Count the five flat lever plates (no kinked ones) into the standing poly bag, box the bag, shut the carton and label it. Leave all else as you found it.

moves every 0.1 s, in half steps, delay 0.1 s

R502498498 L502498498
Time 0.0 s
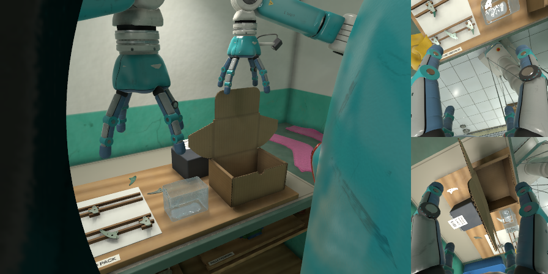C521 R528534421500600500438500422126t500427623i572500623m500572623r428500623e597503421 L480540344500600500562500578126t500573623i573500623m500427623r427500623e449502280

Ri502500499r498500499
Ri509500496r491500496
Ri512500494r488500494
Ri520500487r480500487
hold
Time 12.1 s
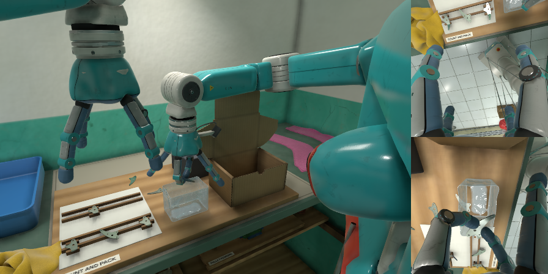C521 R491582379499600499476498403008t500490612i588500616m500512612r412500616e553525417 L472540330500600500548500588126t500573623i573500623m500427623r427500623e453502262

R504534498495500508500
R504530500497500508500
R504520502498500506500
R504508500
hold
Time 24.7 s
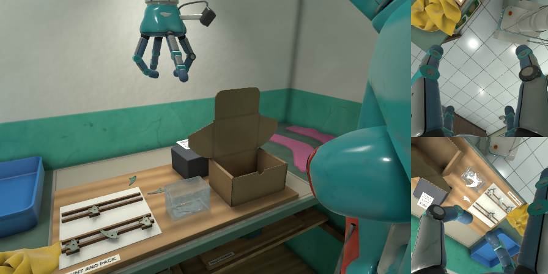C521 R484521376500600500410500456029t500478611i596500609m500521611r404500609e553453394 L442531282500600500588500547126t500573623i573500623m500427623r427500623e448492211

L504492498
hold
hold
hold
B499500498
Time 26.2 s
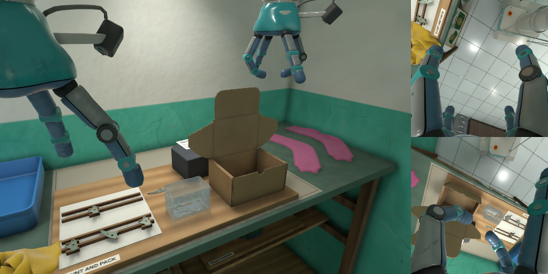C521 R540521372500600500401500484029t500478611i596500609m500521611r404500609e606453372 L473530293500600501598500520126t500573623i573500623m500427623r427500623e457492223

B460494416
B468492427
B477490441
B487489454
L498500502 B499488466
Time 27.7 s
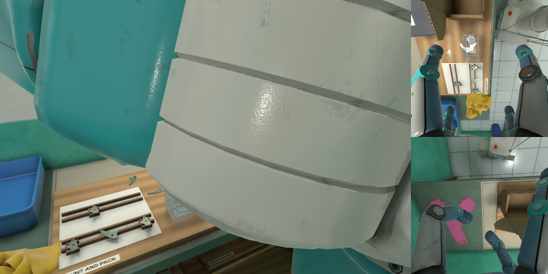C521 R590522411500600499406500534029t500478611i596500609m500521611r404500609e650453372 L493531374500600500595500470126t500573623i573500623m500427623r427500623e447492317

B515484513
hold
hold
hold
hold
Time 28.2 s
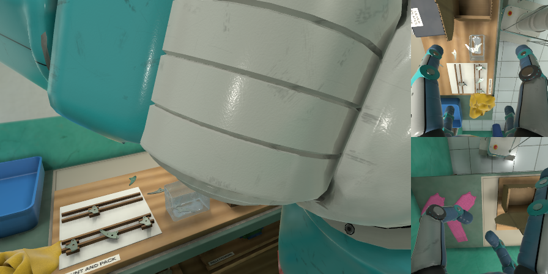C521 R587521415500600500405500532029t500478611i596500609m500521611r404500609e648453379 L491530377500600500596500471126t500573623i573500623m500427623r427500623e445492323

hold
hold
hold
hold
hold
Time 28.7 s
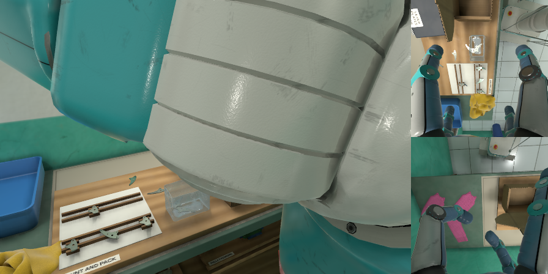C521 R587521415500600500405500532029t500478611i596500609m500521611r404500609e648453379 L491530377500600500596500471126t500573623i573500623m500427623r427500623e445492323

B500500500
Rt500496504i498500502m500504504r502500502
Rt500485511i491500507m500518512r509500507
Rt500466514i483500512m500537514r517500512
Rt500456508i480500512m500543508r520500512
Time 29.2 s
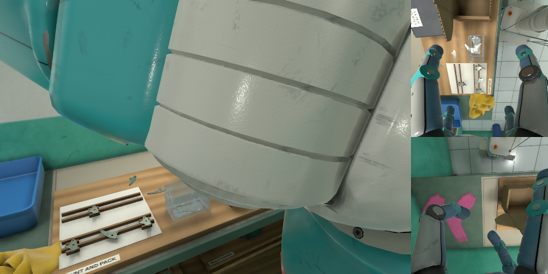C521 R587521414500600500405500532050t500469619i591500613m500532620r409500613e648453378 L491530376500600500596500471126t500573623i573500623m500427623r427500623e445492322

Rt500467501i484500508m500530501r516500508
Rt500482497i491500504m500518497r509500504 L502496496
Rt500493498
hold
Rm500502499
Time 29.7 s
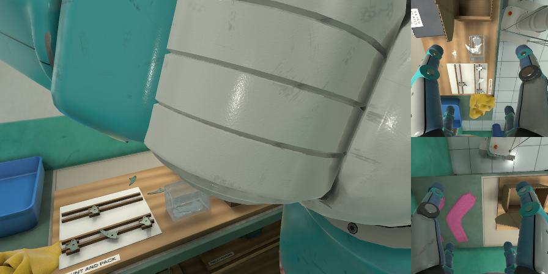C521 R587521415500600500405500532126t500428623i573500623m500571624r427500623e648453379 L491530377500600500596500471126t500573623i573500623m500427623r427500623e445492323

R500502498 L502502498
R502512498e498514500 L502510498e500524504
R502522498e500526500 L500522498e498542506
R500532498e500534500 L498534498e498550504
R500540498e498538502 L500542500e498554504
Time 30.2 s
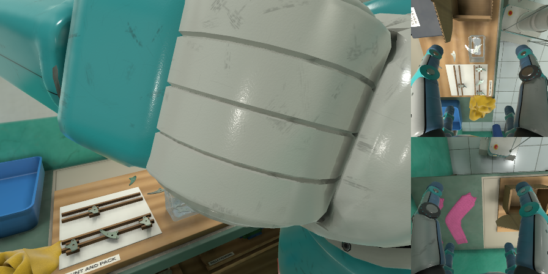C521 R587526415500600500405500532126t500427623i573500623m500572623r427500623e648456379 L491535377500600500596500471126t500573623i573500623m500427623r427500623e445497324

R500548498e498542502 L502546498e498556506
R500544500e498542502 L502544498e498554504
R500540498e498540502 L500540498e498550504
R502536498e500536500 L500536498e498548504
R502534498e500536500 L500534498e498544504
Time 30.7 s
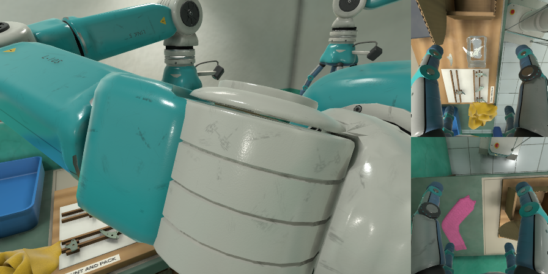C521 R587539415500600500405500532126t500427623i573500623m500572623r427500623e648468380 L491548377500600500596500471126t500573623i573500623m500427623r427500623e444512325

R500534498e500538502 L502536498e498544504
R500536498e498538502 L500538498e498546506
R500534498e498536500 L500536498e498546506
R502534498e498536500 L502534498e498544506
R502536498e498538500 L502534498e498546506
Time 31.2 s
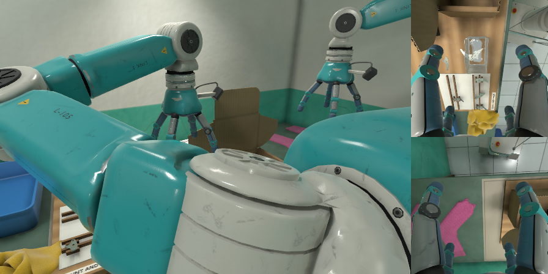C521 R587550415500600500405500532126t500427623i573500623m500572623r427500623e648478380 L491559377500600500596500471126t500573623i573500623m500427623r427500623e444525326

R502540498e498540502 L500538500e498548506
R500538498e498538502 L500538500e498548506
R500536500e498536500 L500536498e498546506
R502536498e498536500 L502536496e498548506
R502536498e500536500 L502536498e498548506
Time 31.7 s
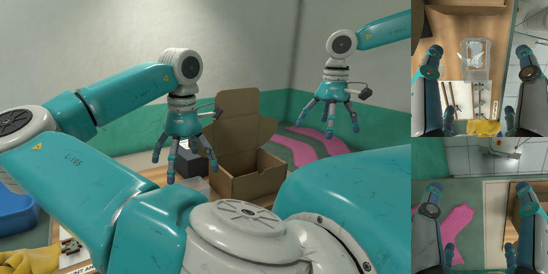C521 R587562415500600500405500532126t500427623i573500623m500572623r427500623e647488380 L491571377500600500596500471126t500573623i573500623m500427623r427500623e443538327

R500528498e500534500 L500530498e499546508
R500518498e500528498 L500518498e499538508
R502506496e500514496 Le500522506
L502498498
hold
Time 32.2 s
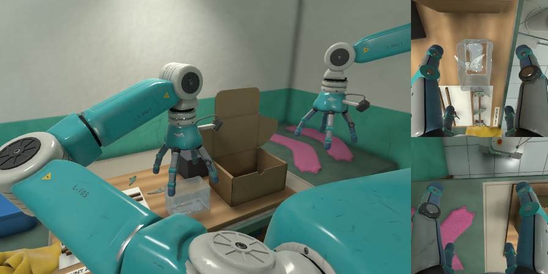C521 R587567415500600500405500532126t500427623i573500623m500572623r427500623e648496379 L491576377500600500596500471126t500573623i573500623m500427623r427500623e443548329

hold
hold
L500502500t500499500i499500500m500501500r501500500
R500496498 L502518506500498500500t500491500i491500500m500509500r509500500e500500500
L505538512500496500500t500488500i488500500m500512500r512500500e500498500
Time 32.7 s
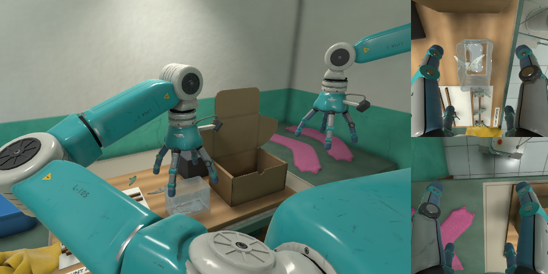C521 R587568415500600500405500532126t500427623i573500623m500572623r427500623e648496379 L491577377500600500596500472126t500572623i572500623m500428623r428500623e443549329

L503548512500496500500t500489500i489500500m500511500r511500500e498498496
L501548508t500492500i489500500m500511500r511500500e498502496
L500542504t500494500i489500500m500511500r511500500e498506496
L500534500t500495500i489500500m500511500r511500500
L500518498t500495500i489500500m500511500r511500500
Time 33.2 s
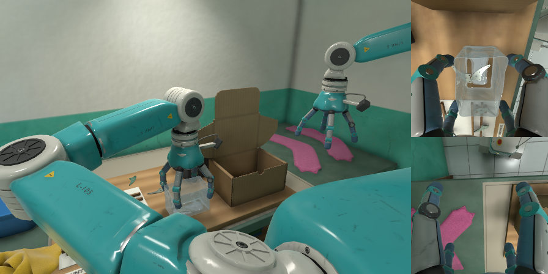C521 R587567415500600500405500532126t500427623i573500623m500572623r427500623e647495379 L491590380500600500596500474096t500556624i553500624m500447624r447500624e442549328

Lt500494500i489500500m500511500r511500500
Lt500492500i489500500m500511500r511500500
Lt500491500i488500500m500512500r512500500
Lt500491500i488500500m500512500r512500500
Lt500491500i487500500m500513500r513500500
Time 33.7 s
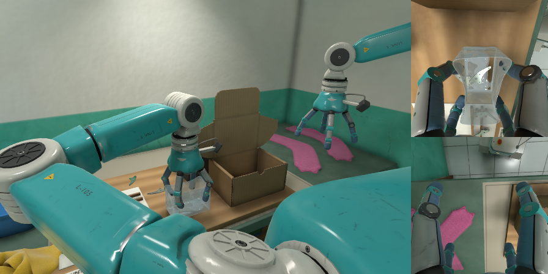C521 R587568415500600500405500532126t500427623i573500623m500572623r427500623e647495379 L491592380500600500596500474069t500545624i537500624m500463624r463500624e442550328

Lt500488499i487500499m500513499r513500499
Lt500487499i487500499m500513499r513500499
Lt500487500i487500500m500513500r513500500
Lt500488500i490500500m500511500r511500500
Lt500488500i495500500m500506500r506500500
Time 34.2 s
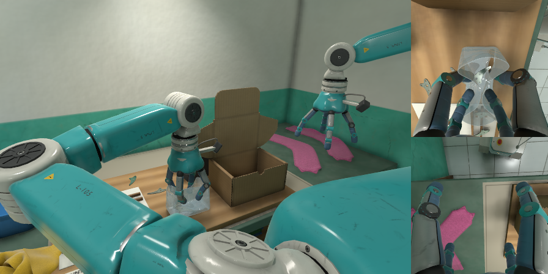C521 R587568415500600500405500532126t500427623i573500623m500572623r427500623e647495379 L491592380500600500596500474033t500527623i519500624m500481624r481500624e442550328

Lt500490500
Lt500497498i492500497m500508497r508500497
Lt500495497i486500494m500514494r514500494
Lt500493496i483500492m500517492r517500492
Li488500494m500512494r512500494
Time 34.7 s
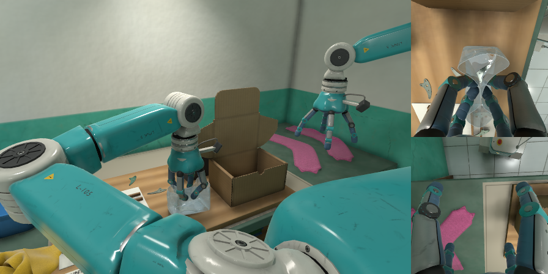C521 R587568415500600500405500532126t500427623i573500623m500572623r427500623e647495379 L491592380500600500596500474011t500515621i508500620m500491621r491500621e442550328

L504496494t500497499
L507492487t500498499i493500496
L509488483
L511486481
L511486483
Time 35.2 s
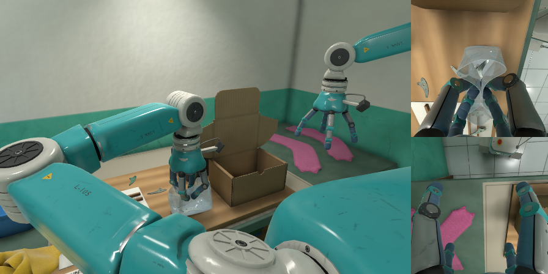C521 R587568415500600500405500532126t500427623i573500623m500572623r427500623e647495379 L493591377500600500596500474008t500513620i506500620m500491621r491500621e442550328

L511486485
L511484487
L509478485
L513478489
L526484494
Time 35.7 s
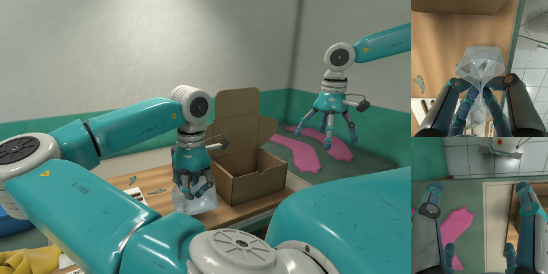C521 R587568415500600500405500532126t500427623i573500623m500572623r427500623e647495379 L496587374500600500596500474008t500513620i506500620m500491621r491500621e442548327

L528498498
L520512498
L510522499
L504524502
L502516502
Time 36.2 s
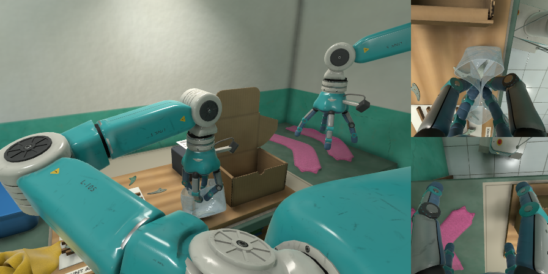C521 R587568415500600500405500532126t500427623i573500623m500572623r427500623e647495379 L501590374500600500596500474008t500513620i506500620m500491621r491500621e444549330

hold
L500498500
hold
hold
hold
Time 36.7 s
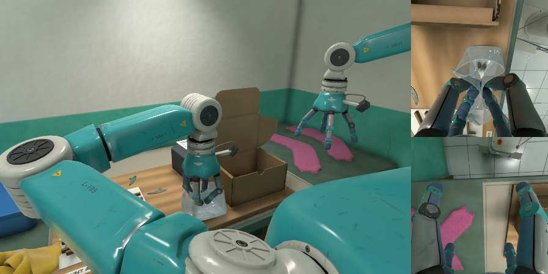C521 R587568415500600500405500532126t500427623i573500623m500572623r427500623e647495379 L501592374500600500596500474008t500513620i506500620m500491621r491500621e444550331

hold
hold
Lt500504501i501500500m500503498r504500498
Lt500521504i523500505m500481503r481500503
Lt500535504i542500505m500459503r460500503
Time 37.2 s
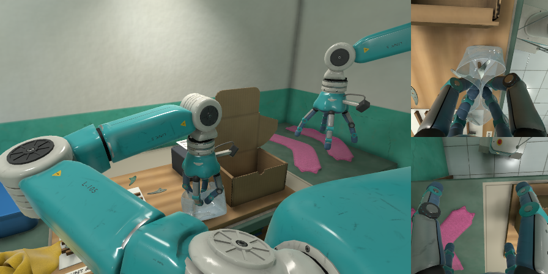C521 R587568415500600500405500532126t500427623i573500623m500572623r427500623e647495379 L501592374500600500596500474012t500515621i507500620m500490622r490500622e444550331

Lt500535501i543500502m500457501r457500501
Li531500499
hold
hold
hold
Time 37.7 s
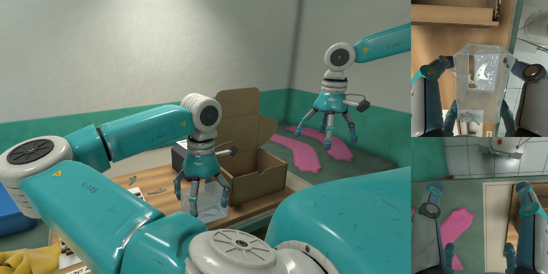C521 R587568415500600500405500532126t500427623i573500623m500572623r427500623e647495379 L501592374500600500596500474094t500554623i553500624m500447623r447500623e444550331

hold
hold
hold
hold
hold
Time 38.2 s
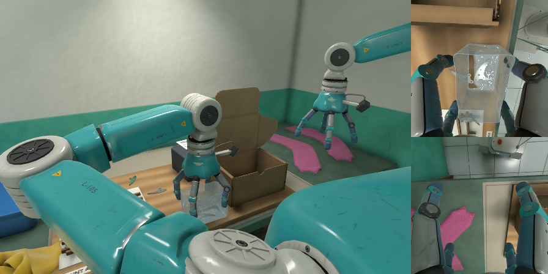C521 R587568415500600500405500532126t500427623i573500623m500572623r427500623e647495379 L501592374500600500596500474095t500554623i554500623m500446623r445500623e444550331

hold
hold
hold
L500488498
L500478498
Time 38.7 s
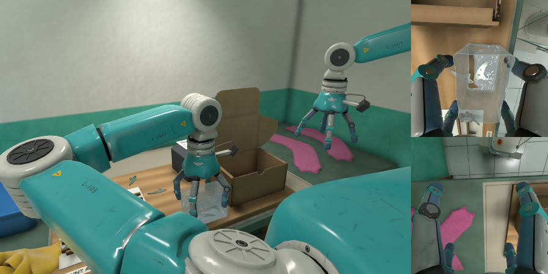C521 R587568415500600500405500532126t500427623i573500623m500572623r427500623e647495379 L501592374500600500596500474095t500554623i554500623m500446623r445500623e444550331

L500468498
L500462496
L500458496
Re500502500 L502458498e504468500
L502470500e504474500
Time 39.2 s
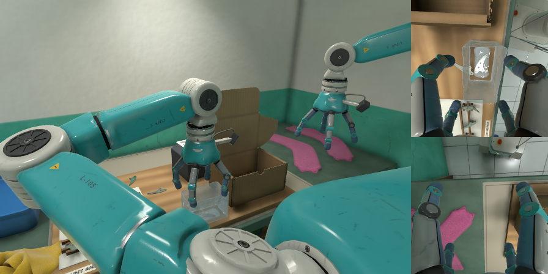C521 R587568415500600500405500532126t500427623i573500623m500572623r427500623e647495379 L500583374500600500596500474095t500554623i554500623m500446623r445500623e444546331

Le502490500
hold
hold
hold
B500500507
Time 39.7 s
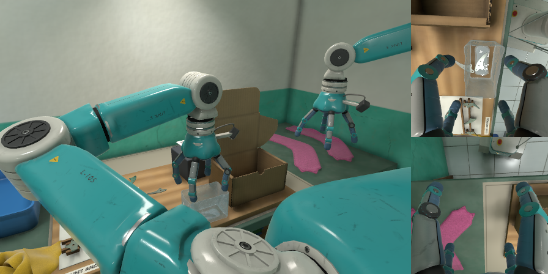C521 R587568415500600500405500532126t500427623i573500623m500572623r427500623e647495379 L501581374500600500596500474095t500554623i554500623m500446623r445500623e445543331

B500500522
L500496496 B500500541
R498498496 B500501552
B500503554
R498498502 B500505549
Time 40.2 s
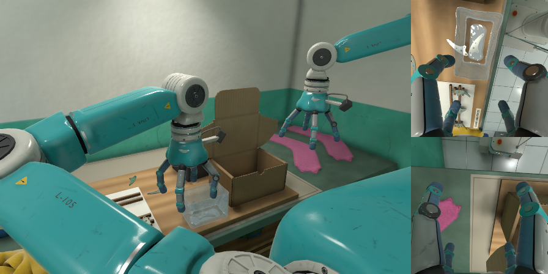C521 R573568415500600500402500521126t500427623i573500623m500572623r427500623e639495386 L492580364500600500599500486095t500554623i554500623m500446623r445500623e442543317

R500496500 B500507535
B500509516
R506496500 L502496502
R506496498
hold
